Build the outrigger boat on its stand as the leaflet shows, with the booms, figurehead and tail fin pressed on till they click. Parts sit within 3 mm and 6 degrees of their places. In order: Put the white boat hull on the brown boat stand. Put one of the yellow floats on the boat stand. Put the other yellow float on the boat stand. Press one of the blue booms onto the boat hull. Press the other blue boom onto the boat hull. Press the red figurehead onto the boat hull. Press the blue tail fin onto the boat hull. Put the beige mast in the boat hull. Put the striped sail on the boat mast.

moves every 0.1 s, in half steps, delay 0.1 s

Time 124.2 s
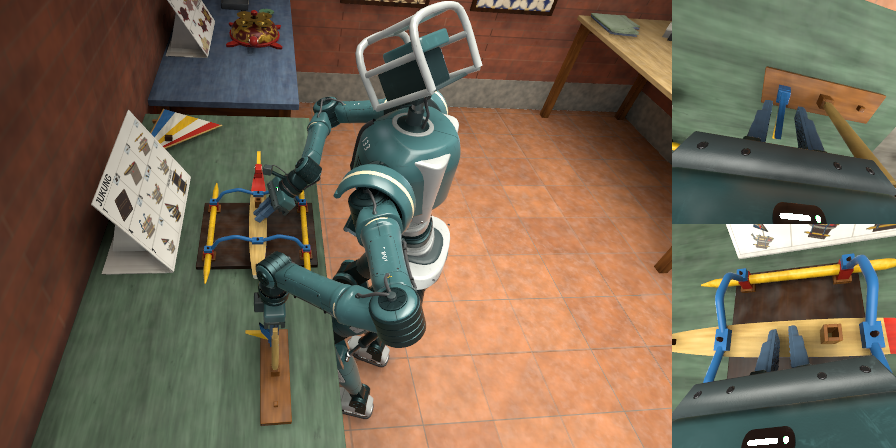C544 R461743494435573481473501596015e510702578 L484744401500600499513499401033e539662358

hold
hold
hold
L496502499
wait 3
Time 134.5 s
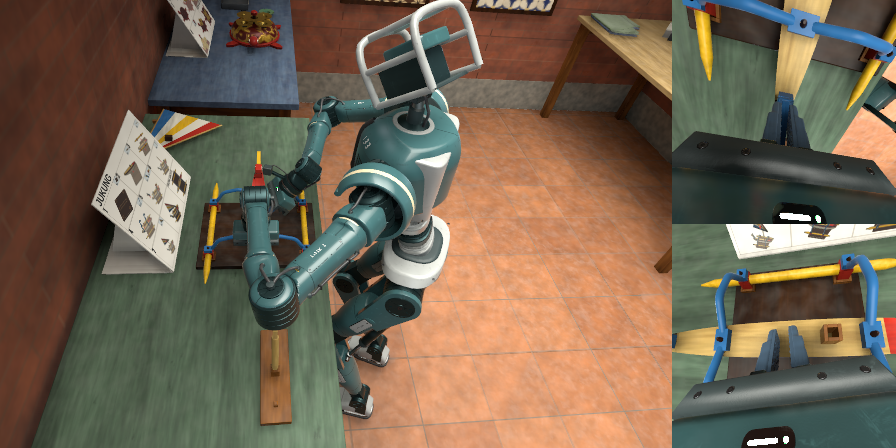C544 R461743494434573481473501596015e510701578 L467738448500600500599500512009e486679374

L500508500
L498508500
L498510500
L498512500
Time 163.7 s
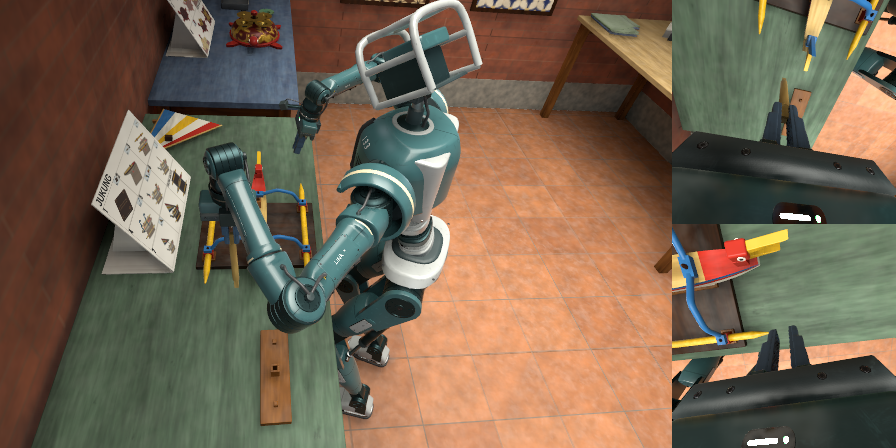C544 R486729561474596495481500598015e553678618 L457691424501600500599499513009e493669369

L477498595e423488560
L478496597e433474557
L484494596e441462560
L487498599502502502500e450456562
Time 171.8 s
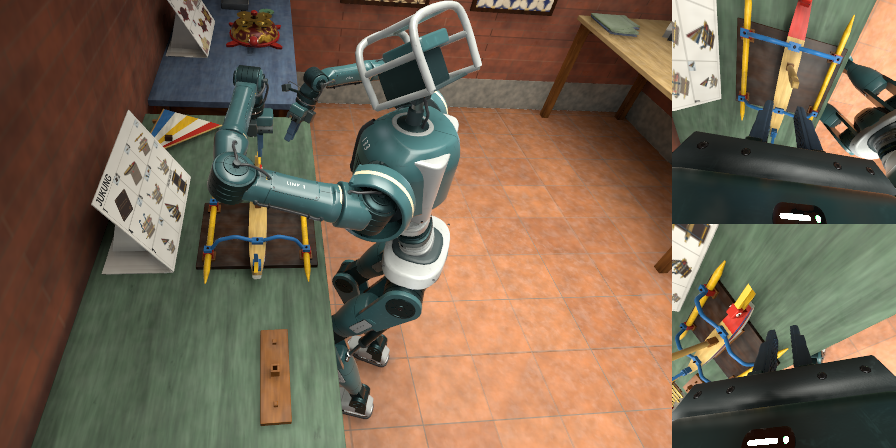C544 R477724572463590477539538584019e564679620 L457691499500600500599499512030e459652425

R484494520480532502500 L492498461
R484494520480532500504 L492498461
R484494520480532500500 L492498461
R484492522480532500500 L492498461
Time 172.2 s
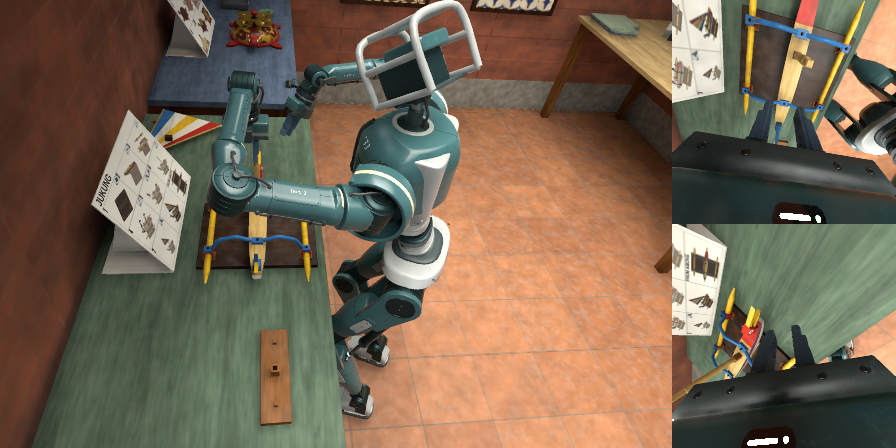C544 R474723577456586473557549566023e567679620 L456691490501600500599499513030e461653417

R484494522480534502500 L494500460
R482494522480534502500 L495502460
R482494522478532503500 L495502460
R482494522478532501500 L494502462
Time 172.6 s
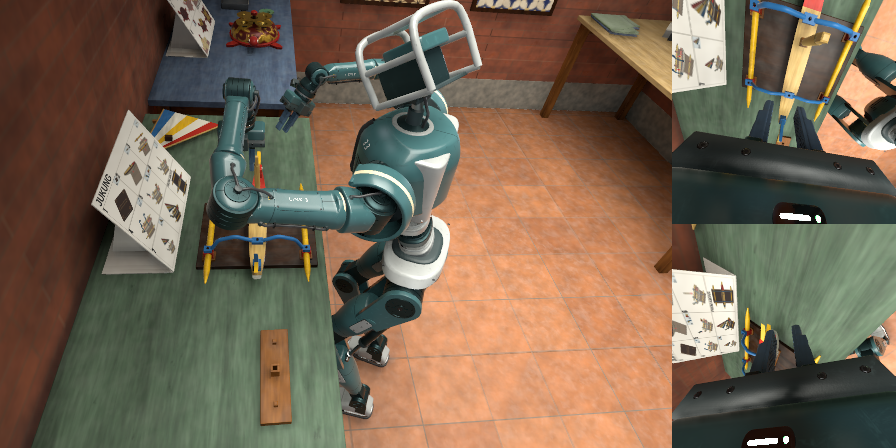C544 R470721581449582472568558545023e569679620 L455691483500600500599499513030e463654410

R484494522480532500500 L494502462
R484494522480532502500 L494502462
R485496524480532502500 L495502460
R485496524480532500504 L495502460
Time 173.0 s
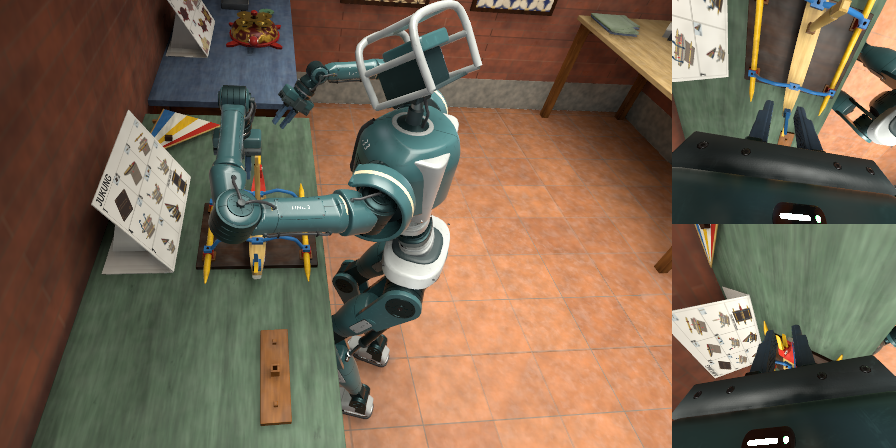C544 R467720586442577473575563519023e571679620 L453691475500600500599499513030e465656402

R482496522480534500500 L495504460
R482496522480534502500 L495504460e519502465
R482498522478532503500 L495504460
R485500524478532501500 L498502462
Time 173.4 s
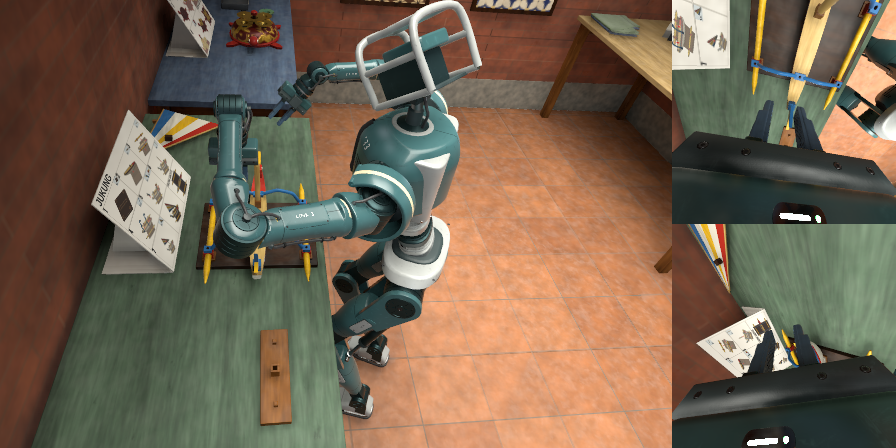C544 R464720591435572476576565491027e572680620 L452692467500600500599499513030e469657395

R485500524480532500500 L500502461
R483500524480534502500 L500504461
R485500524480534502500 L500504461
R485502524480532500500e498496500 L502504461
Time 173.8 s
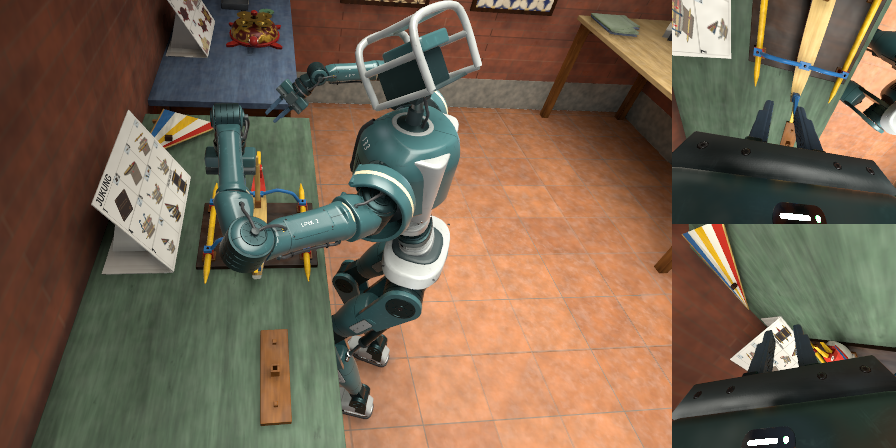C544 R460720596430568481570562463027e572681620 L452693458501600500599499512030e473659388

R485502526480532500500 L502504461
R483502524480532500504 L504504460
R485504524480532502500 L504504460
R485502524480532502500 L504504460
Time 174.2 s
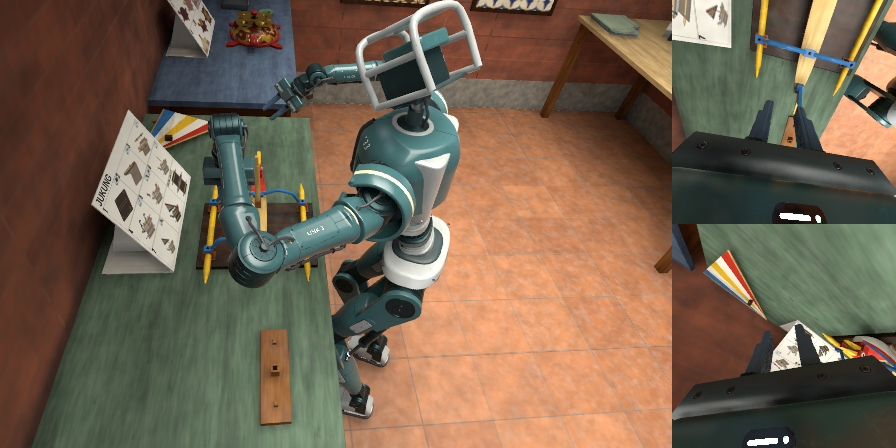C544 R457720601426566488558554439031e571681620 L453694450500600500599500513030e478662382

R485502524480534500500 L506504460
R485504524478534501500 L506504460
R485504526478534503500 L506504462
R485504526480532502500 L506504462
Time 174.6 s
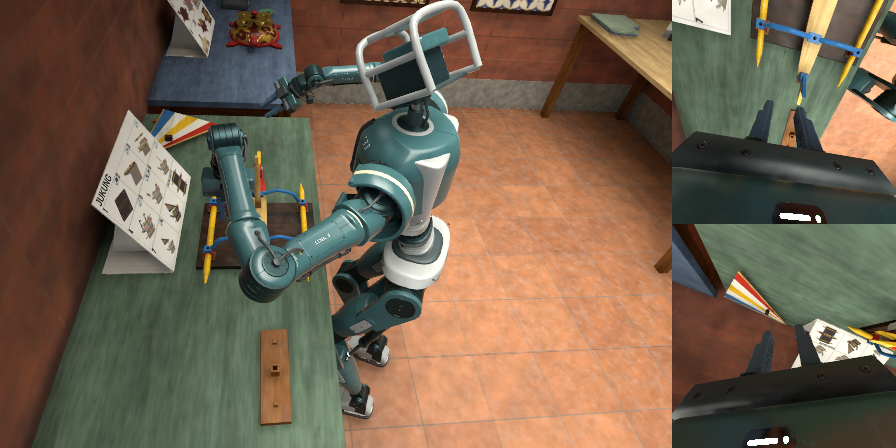C544 R454721607423564498538542418031e570682620 L454695441500600500599500513030e484664376

R485504526480532500500 L508504461
R485504526480534500500 L508506459
R487506525480534500500 L508506459
R489506527480532500504 L508504461
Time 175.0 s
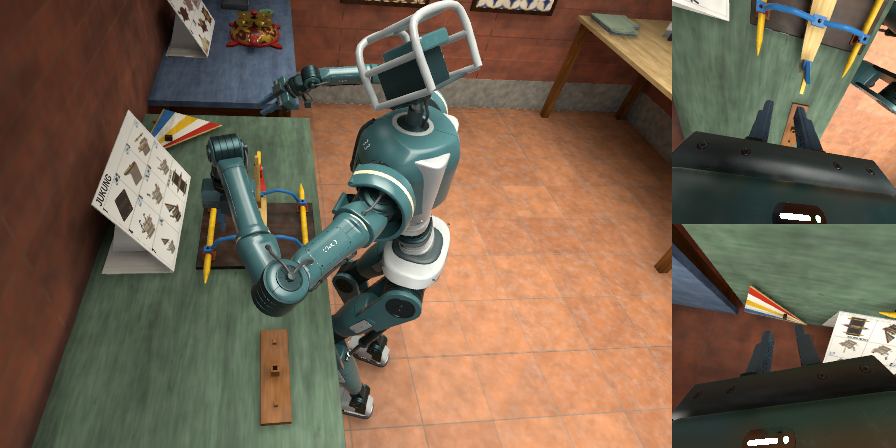C544 R451722611423564505519531407031e567684619 L456696433501600500599499513030e490666371

R487506527480532502500 L508504461
R487508525480532502500 L508506461
R487510523480534500500 L508506461
R487508523478534501500 L510504463
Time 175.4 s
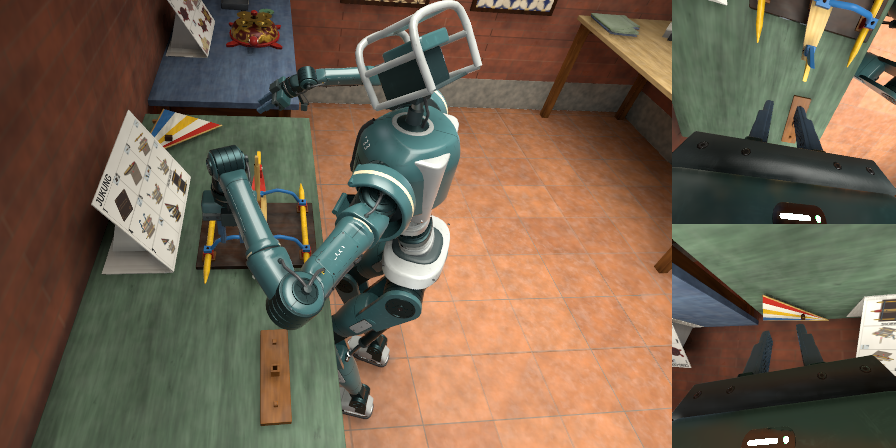C544 R448724617425565515493514401035e564686619 L458697424500600500599499513030e497669366

R487508525480532500500 L510504463
R489508525480530502500e481502496 L511504465
R492508518484526501503 L508504472
R493506514490518500500 L506504480
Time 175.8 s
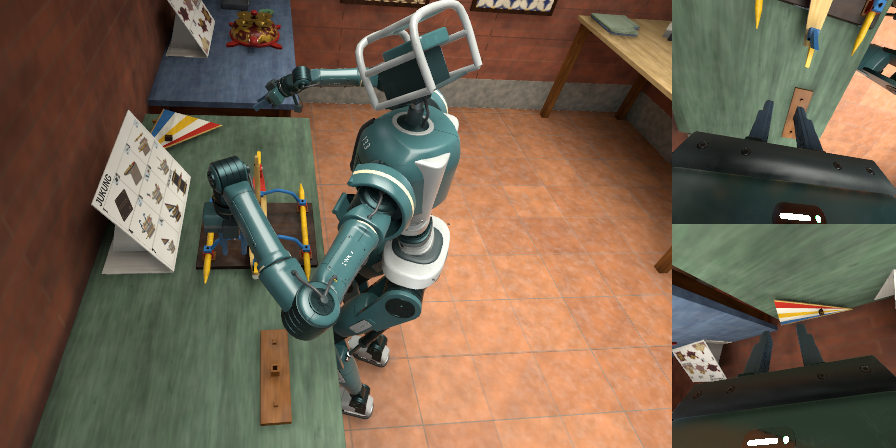C544 R446726622428566521474502403035e560687618 L460698418500600500599500513030e504670363

R497504507494510499500 L504502489
R498500502498504500500
R500498500500500500503
R500500500500500500496
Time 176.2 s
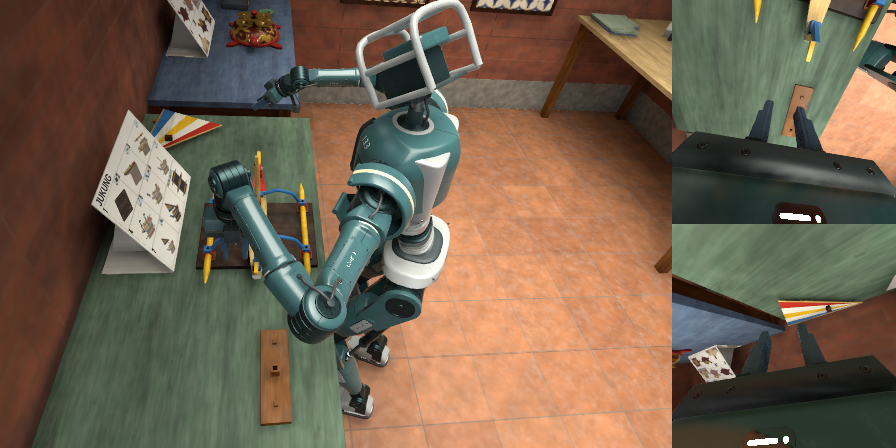C544 R446726622429567522470499405038e559688618 L460698417501600500599499513030e506671362

R500500500
hold
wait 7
B501498503
B502493510
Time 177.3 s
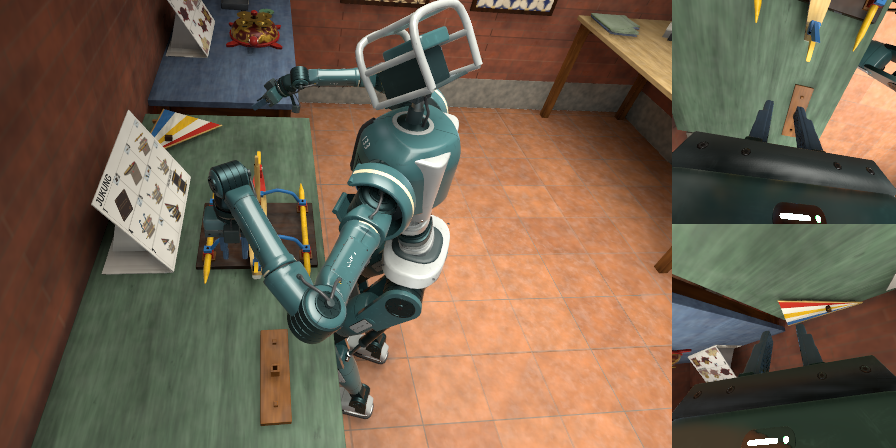C544 R446726622429567522470499405034e558688618 L460698417501600500599499513030e506671363

B504487519
L500500502 B507481527
B509475533
B511471539
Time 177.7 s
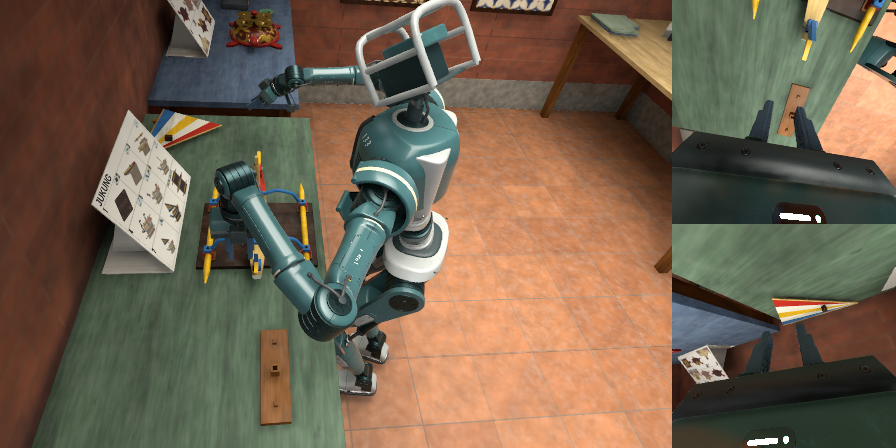C544 R438726621428567518476499403034e549688625 L464698417500600500598499519030e515671366

B512468544
B513466548
B514464551
B515464551
